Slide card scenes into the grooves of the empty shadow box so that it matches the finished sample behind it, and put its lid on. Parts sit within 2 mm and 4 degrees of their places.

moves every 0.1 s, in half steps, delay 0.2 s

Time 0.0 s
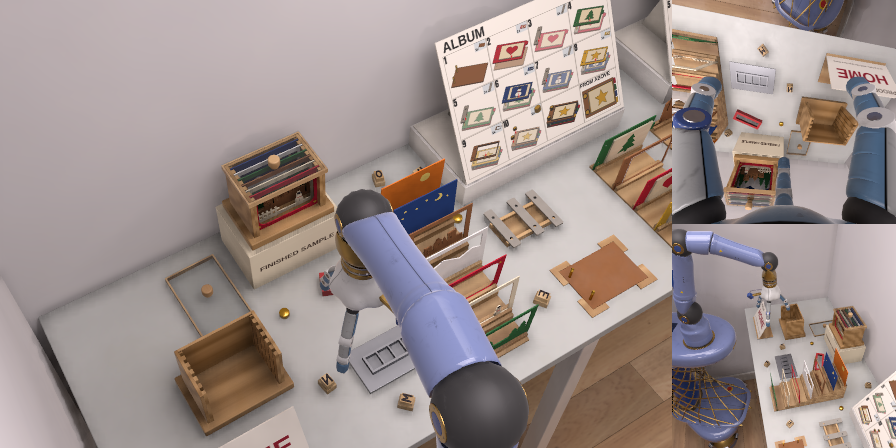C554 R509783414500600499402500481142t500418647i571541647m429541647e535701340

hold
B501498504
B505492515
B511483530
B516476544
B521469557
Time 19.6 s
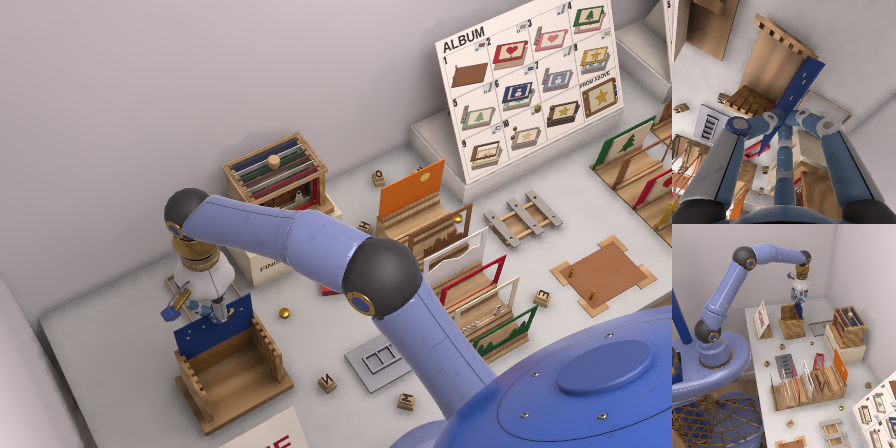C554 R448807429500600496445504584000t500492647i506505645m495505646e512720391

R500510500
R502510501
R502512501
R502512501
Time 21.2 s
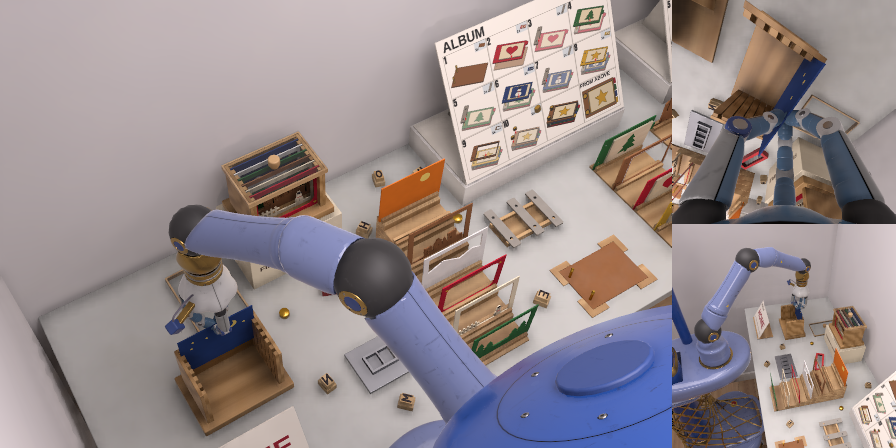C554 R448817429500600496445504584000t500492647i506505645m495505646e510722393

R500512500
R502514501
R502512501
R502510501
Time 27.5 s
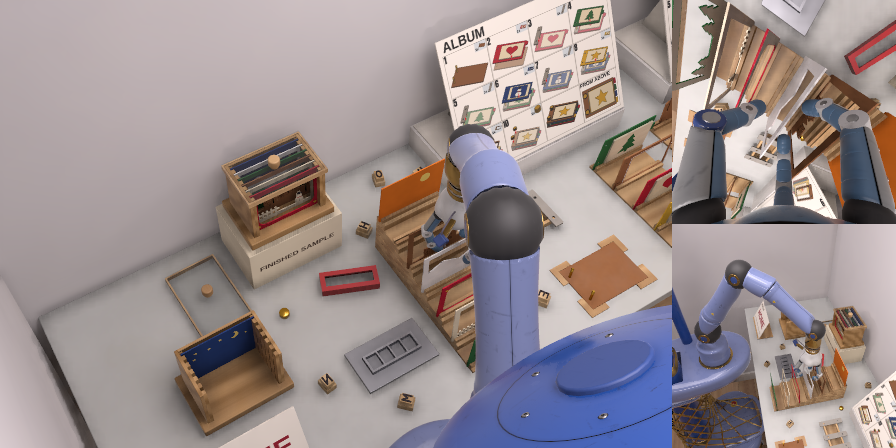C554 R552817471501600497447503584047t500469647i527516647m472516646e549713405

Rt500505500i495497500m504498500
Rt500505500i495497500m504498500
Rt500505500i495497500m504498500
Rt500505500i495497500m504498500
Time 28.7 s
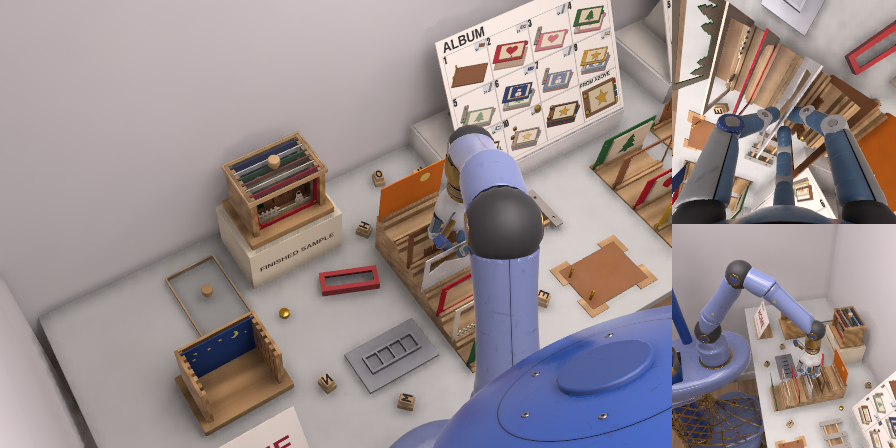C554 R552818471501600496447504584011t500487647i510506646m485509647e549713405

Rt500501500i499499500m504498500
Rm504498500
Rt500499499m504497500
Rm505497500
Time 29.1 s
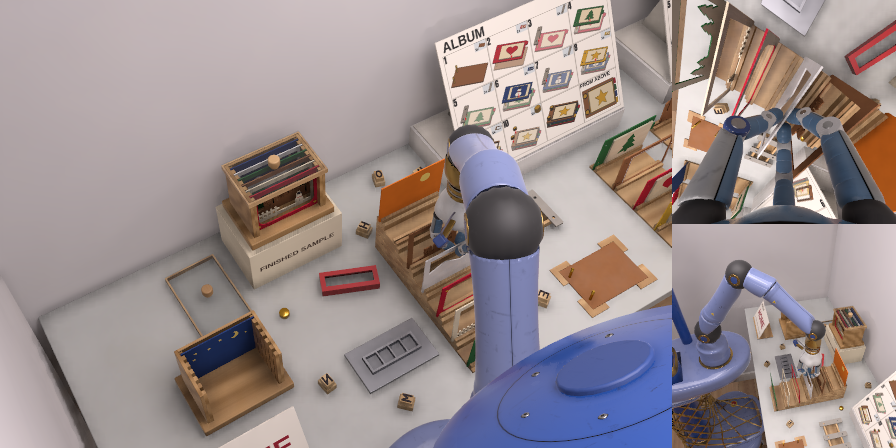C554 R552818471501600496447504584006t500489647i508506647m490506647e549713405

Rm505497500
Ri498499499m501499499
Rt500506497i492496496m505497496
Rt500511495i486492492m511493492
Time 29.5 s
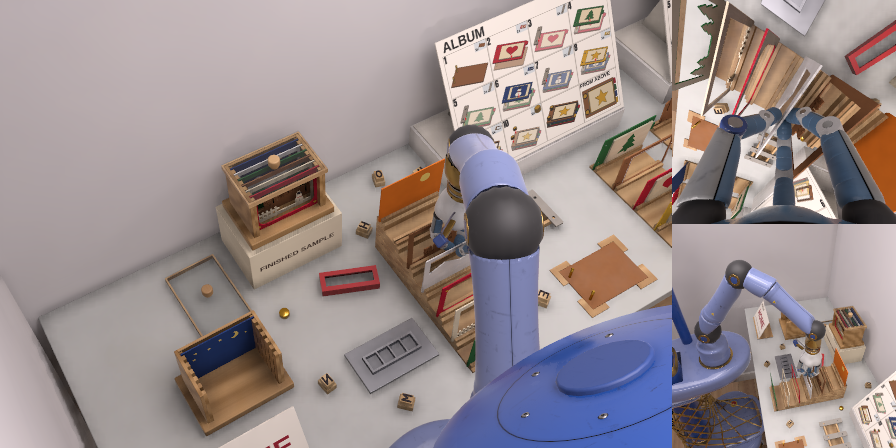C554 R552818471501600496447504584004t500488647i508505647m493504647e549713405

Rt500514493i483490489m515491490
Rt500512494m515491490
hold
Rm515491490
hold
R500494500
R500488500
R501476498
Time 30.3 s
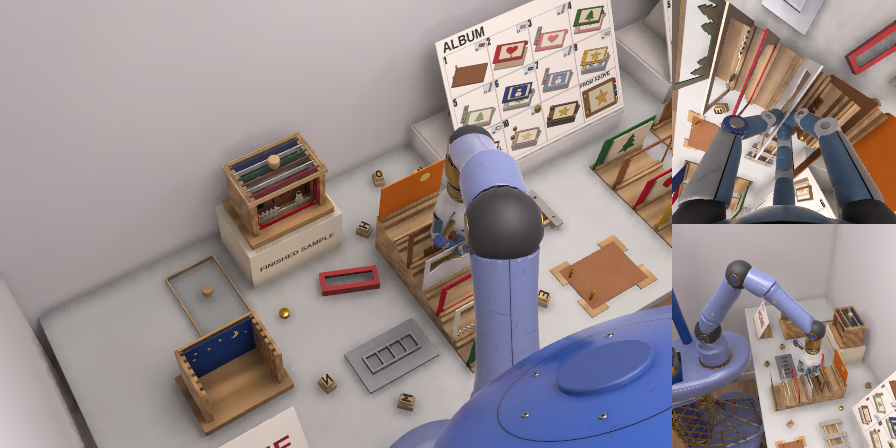C554 R552818471501600496447504584000t500491646i505504646m494504646e549713405

R501466498
R500450500
R499440502
R496428501
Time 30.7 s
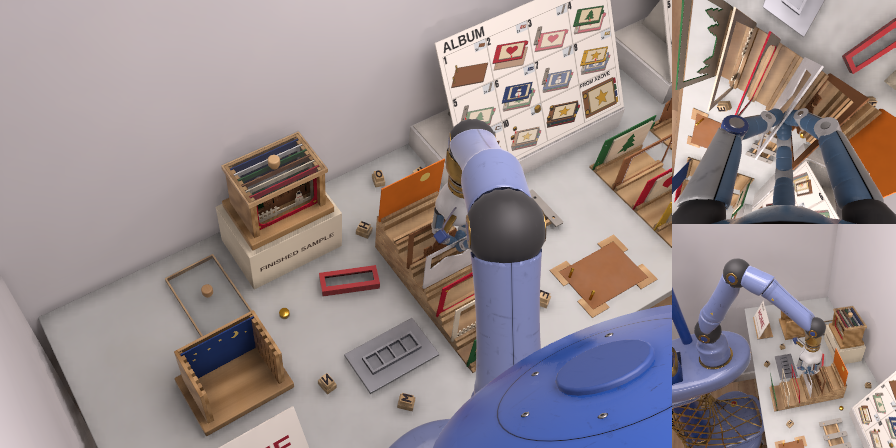C554 R552812471501600497447503584000t500491646i505504646m494504646e550711402

R488418498
R467424486
R442440471
R422464462499500497500
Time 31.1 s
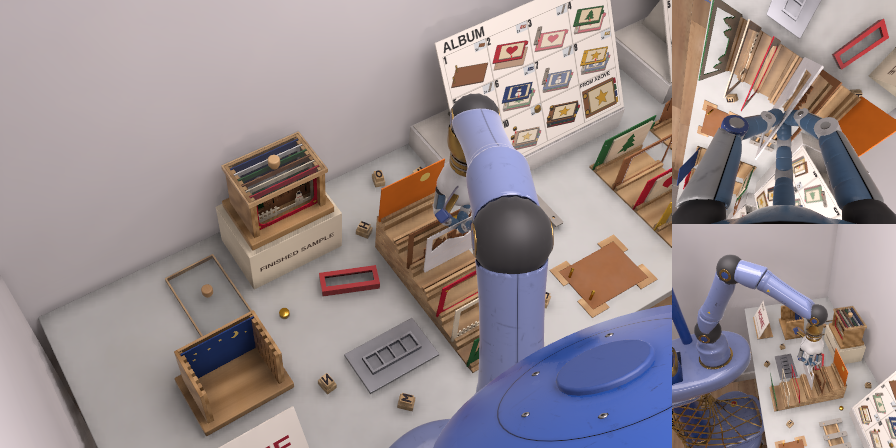C554 R550796471501600497447503585000t500491646i505504646m494503646e550707396

R411484458
R407496458501500498500
R408500459
R410500460
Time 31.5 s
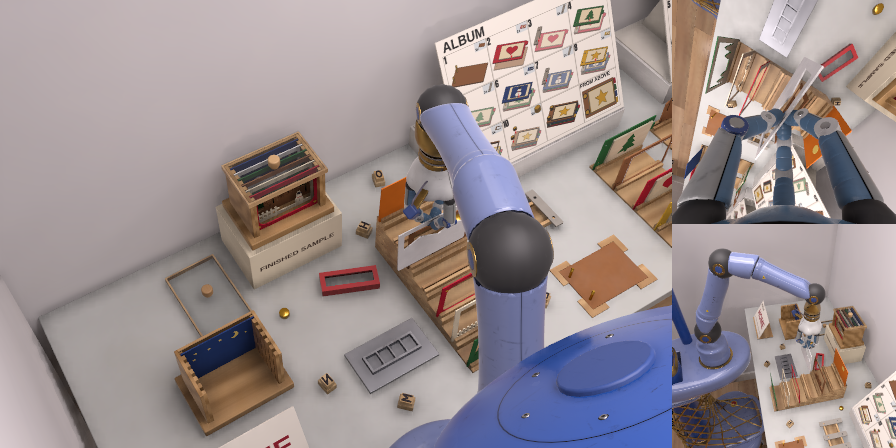C554 R533789463502600497447504585000t500491646i505504646m494503646e547705389

R410502462500500500500
R408500461
R408498461501498498500
R408498459
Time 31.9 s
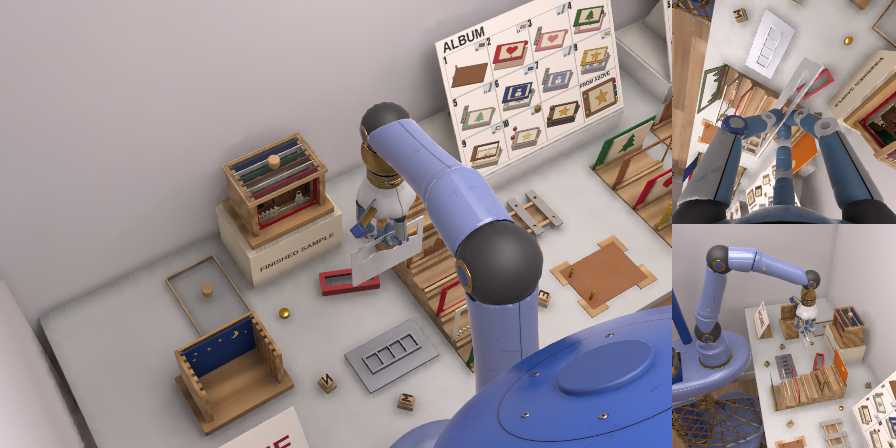C554 R514789454504600498447504585000t500491646i505504646m494503646e543705386

R405500458
R403500457500500500500
R404500460
R407500458
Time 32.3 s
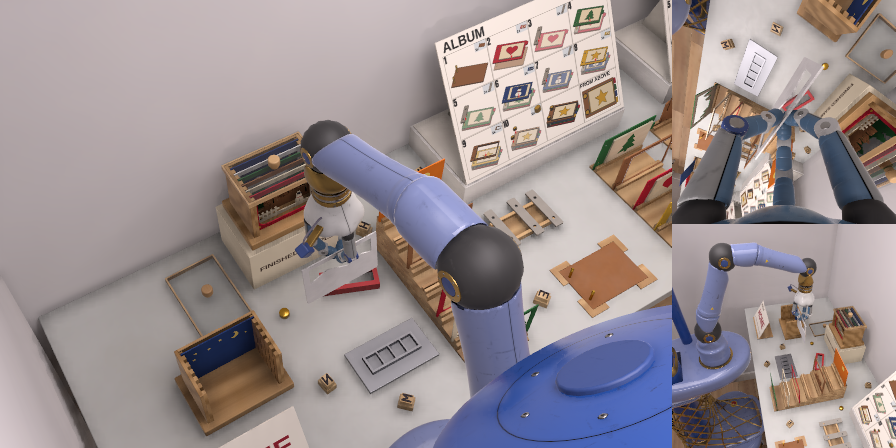C554 R494789445505600498446504584000t500491646i505504646m494503646e537706386

R408500459502500501500
R408500459503498499500
R410500462
R413500465
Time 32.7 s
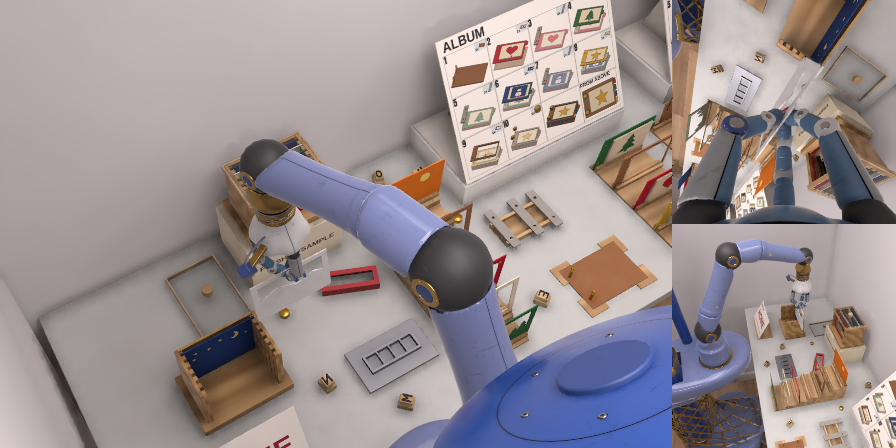C554 R474789437506600499446504584000t500491646i505504646m494503646e528709387

R417502466
R429510468
R444522474
R464530483
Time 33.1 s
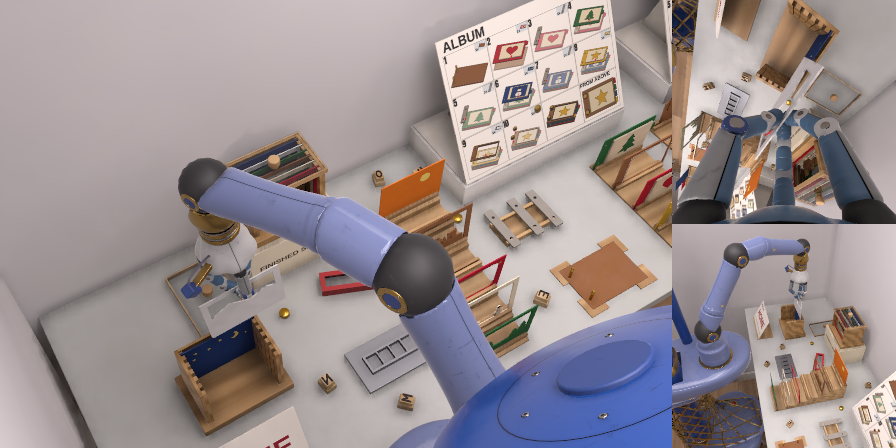C554 R455790429507600500446504584000t500491646i505504646m494503646e517715388

R480536491
R492528497
R498520499
hold
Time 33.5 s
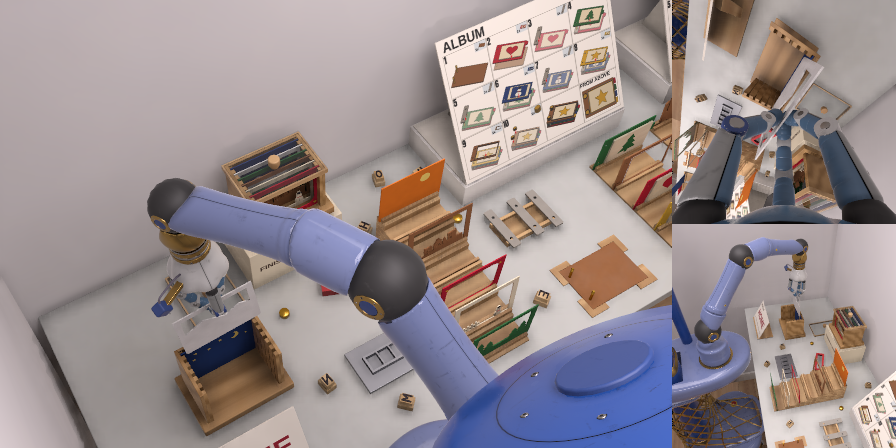C554 R448796426507600500446504584000t500491646i505503646m494503646e513718389

R503502499
hold
hold
hold
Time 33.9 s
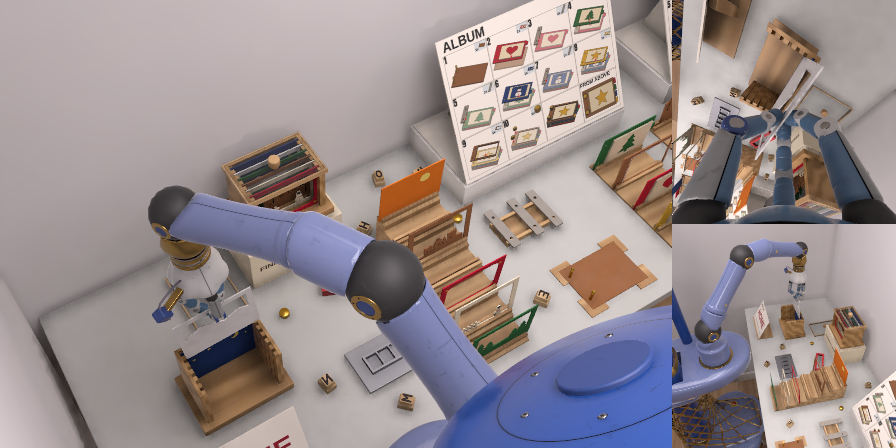C554 R448798426506600500446504584000t500491646i505503646m494503646e513718389

R500500500
R500502500
R499504497501498503500
R499504497
R501502498
R500502500499498502500
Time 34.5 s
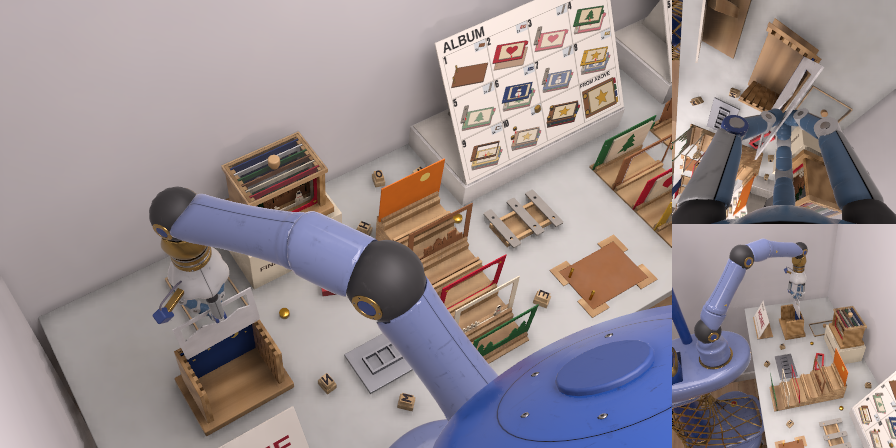C554 R448799425505600500445503583000t500491646i505503646m494503646e514717388

R500504500
hold
R500504500
R500504500
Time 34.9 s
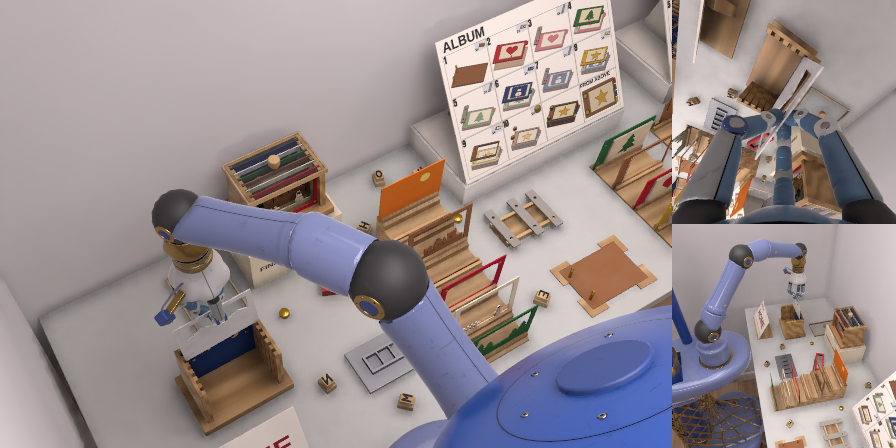C554 R448799425504600500444502583000t500491646i505503646m494503646e514717389

R500504500
R500504500
R500504500
R499504497
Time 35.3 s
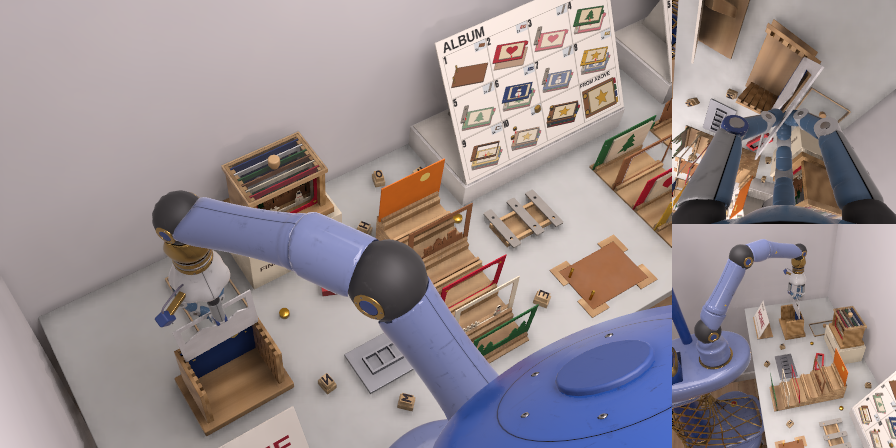C554 R448800425504600500444502583000t500491646i505503646m494503646e514718389

R497504497
hold
R498502499
R500502500
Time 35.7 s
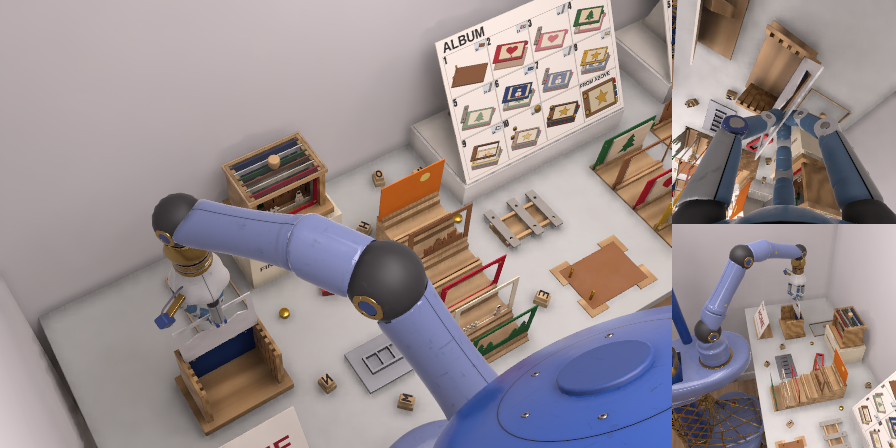C554 R448801425504600500444502583000t500491646i505503646m494503646e513718389

R500504500
R502504501501500503500
R502504501
R502502501499500502500
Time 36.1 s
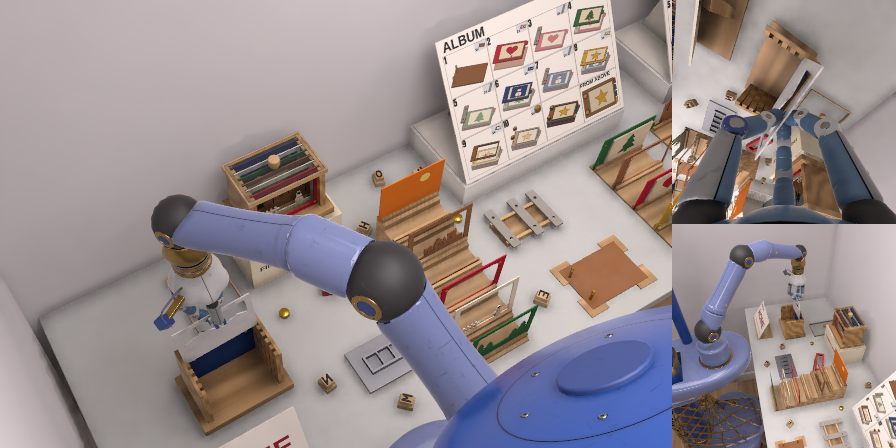C554 R448802425504600500444502583000t500491646i505503646m494503646e513718389

R502504501
R502508501497500501500
R503508503497500503500
R505510504499500504500
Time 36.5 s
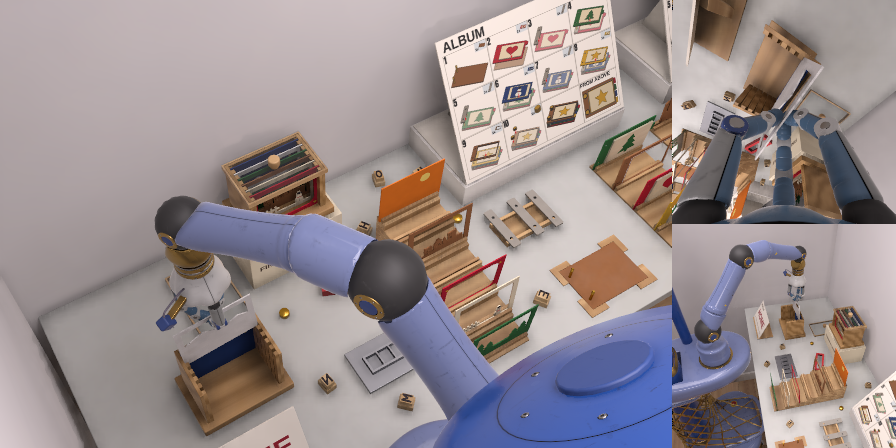C554 R448803425503600500444502583000t500491646i505503646m494503646e514718389

R505510504499500504500
R505510504499500504500
R505510504497500503500
R504510501
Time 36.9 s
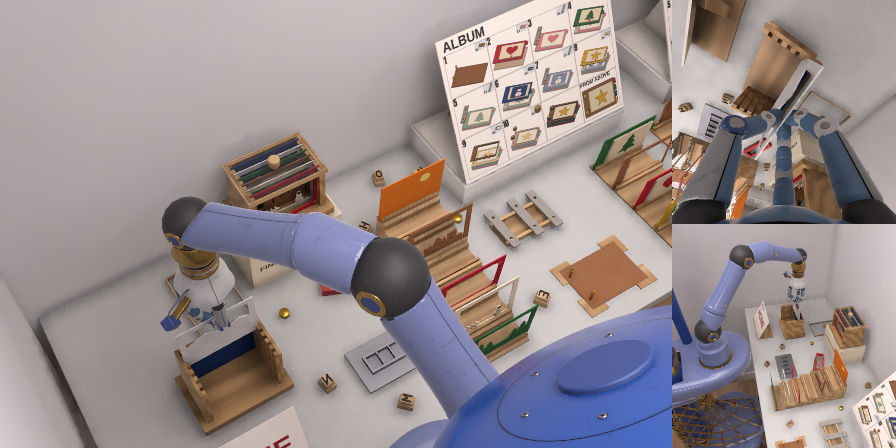C554 R449805426500600498444502583000t500491646i505503646m494503646e515717390

R502510501
R502512501
R502512501
R500512500
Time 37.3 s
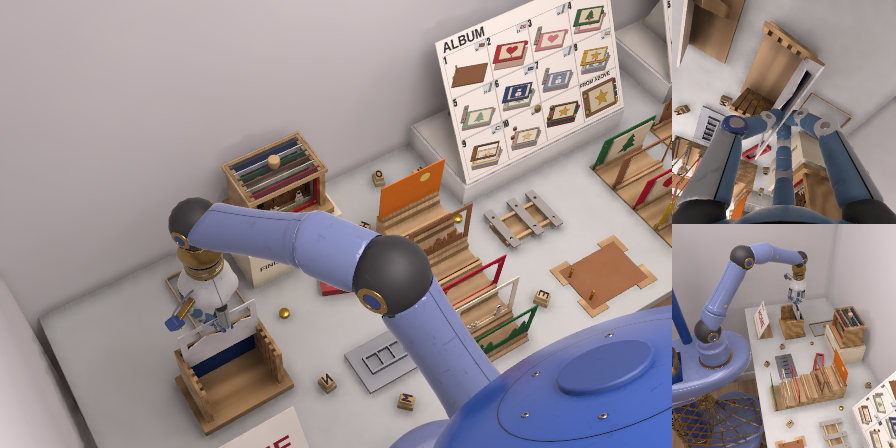C554 R449807426499600497444502583000t500491646i505503646m494503646e515717391

R500512500
R500512500
R500510500
R500510500
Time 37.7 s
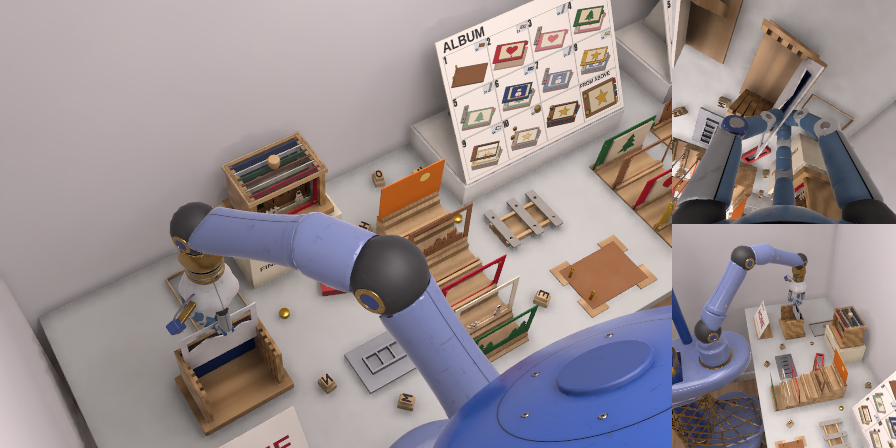C554 R449810426499600497444502583000t500491646i505503646m494503646e514718391

R500510500
R499510502
R499510502
R500512500
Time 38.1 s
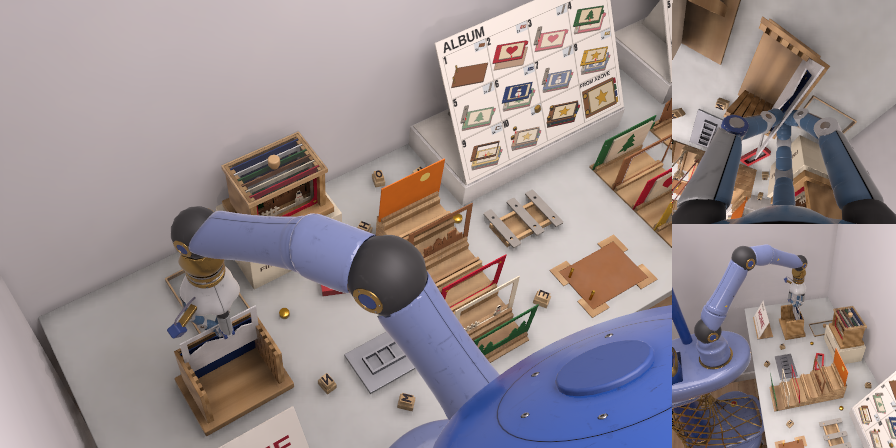C554 R449812426499600497444502583000t500491646i505503646m494503646e514719391

R501512498
R503512499
R502510501
R502510501
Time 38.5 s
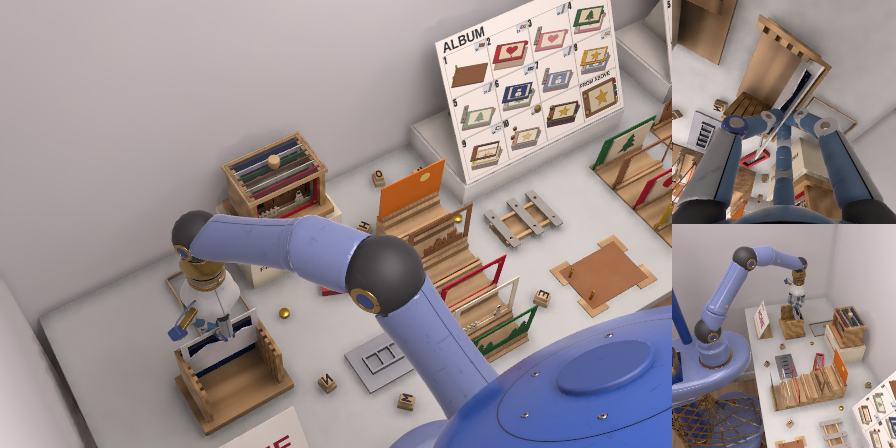C554 R449815426499600497444502583000t500491646i505503646m494503646e513719392

R500510500
R500510500
R502510501
R502512501
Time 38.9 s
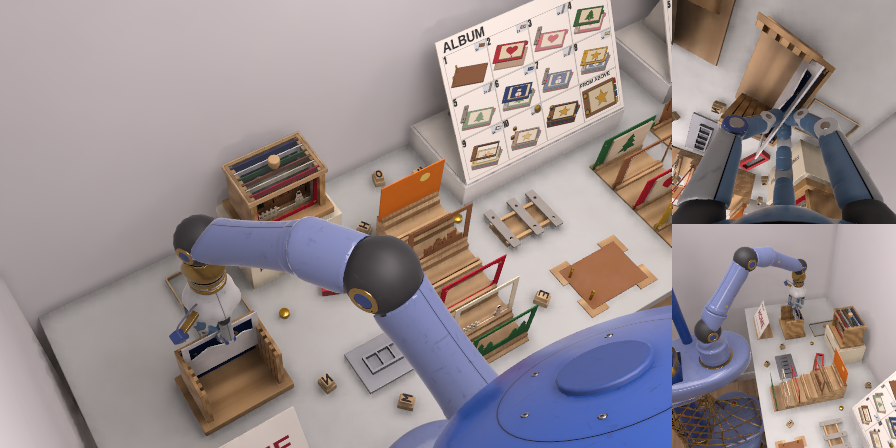C554 R449817426499600497444502583000t500491646i505503646m494503646e512720392

R502512501
R502512501
R501512498
R500510500
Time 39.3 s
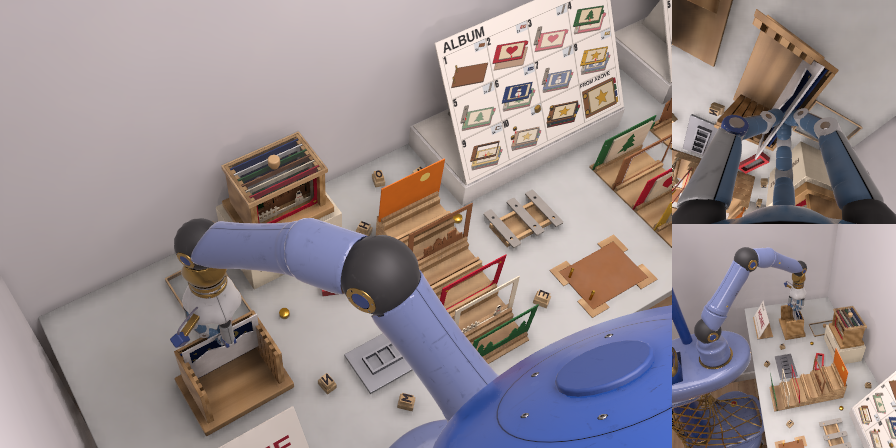C554 R449819426499600497444502583000t500491646i505503646m494503646e512721393

R502508501
hold
hold
hold
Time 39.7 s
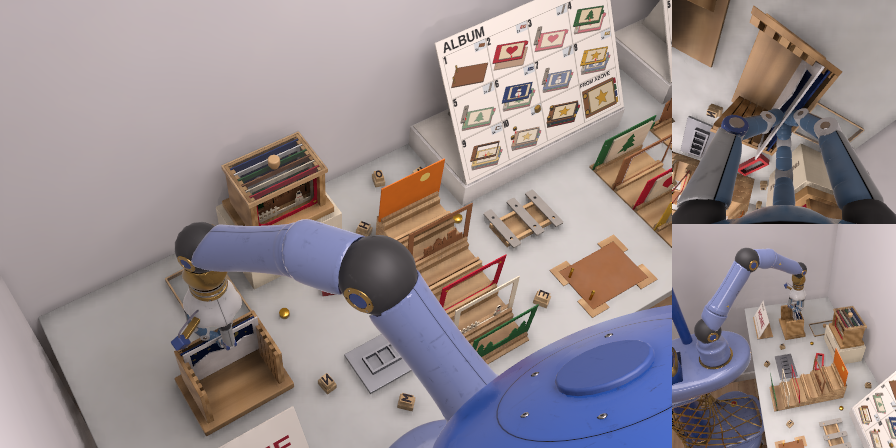C554 R449821426499600497444502583000t500491646i505504646m494503646e511721393

Rt500506497i492495495m508496495
Rt500501500i499500500m501500500
Rt500499500i501500500m499500500
Rt500498500i501500500m498500500
Rt500498499i502500499m498500499
Rt500497499i502501499m498501499
Rt500497500i503501500m497501500
Rt500499500i503501500m497501500
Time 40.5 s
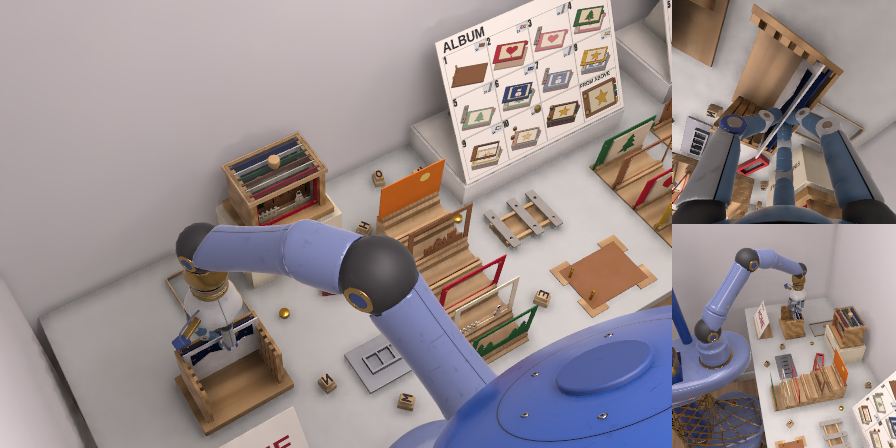C554 R449822426499600497444502583004t500488646i507505646m492505646e511721393

hold
Ri501500500m499500500
hold
Ri502501500m499501500
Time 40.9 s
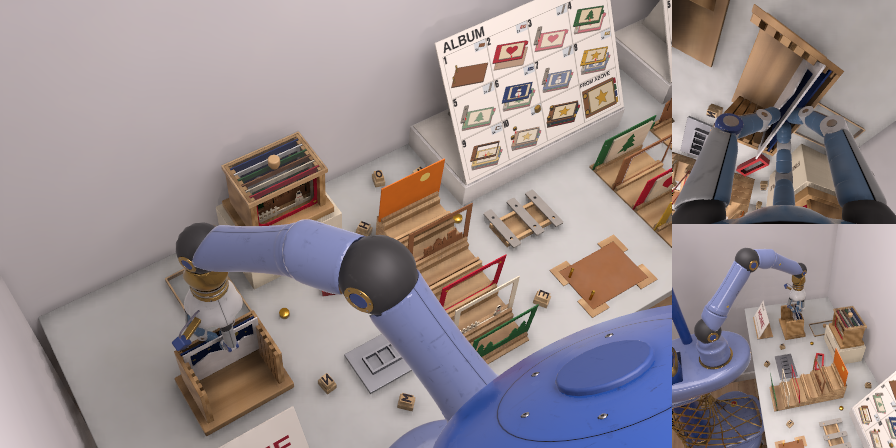C554 R449822426499600497444502583009t500486646i510506646m489506646e511721393

hold
Rt500499500
Rt500499501m499501501
R500496500t500493501i506503501m494503501
R500490500t500488501i511506501m489506501
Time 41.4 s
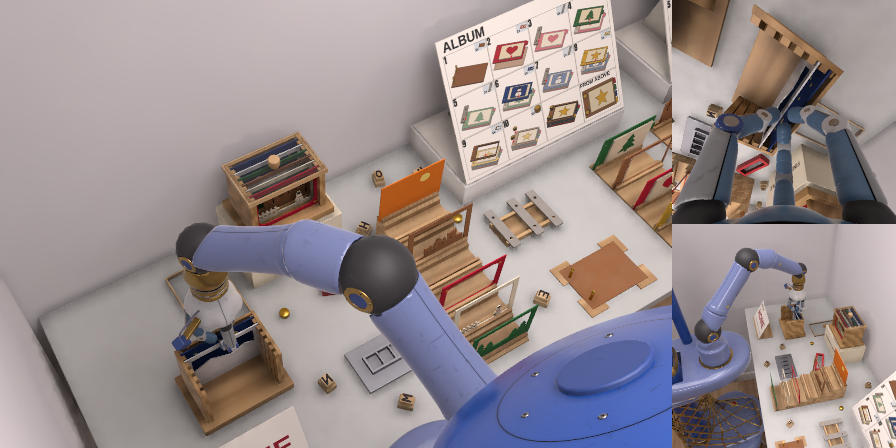C554 R449821426499600497444502583011t500486646i512507646m489507646e511721393

R503478499t500487500i512507500m488507500
R507466498t500491500i509505500m491505500
R523462502
R543462505
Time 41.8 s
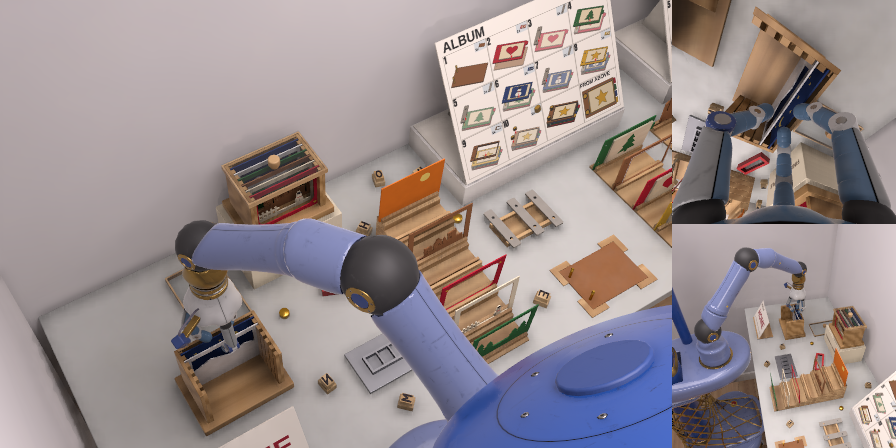C554 R450818426499600497444502583035t500474647i522513647m479512646e513719392

R568468507
R585482507
R594492510
R598496511499502497500
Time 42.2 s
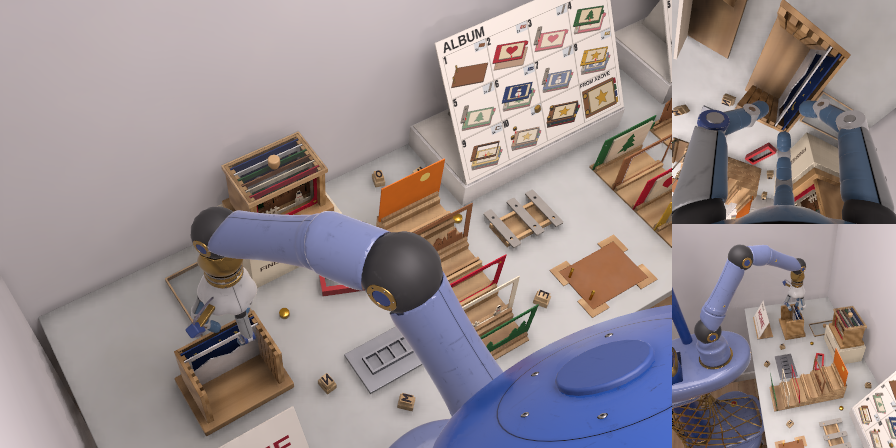C554 R460811427499600497444502583041t500471647i525514647m475514647e523712389

R600498512
R600500512
R600498512
R600498512499502497500
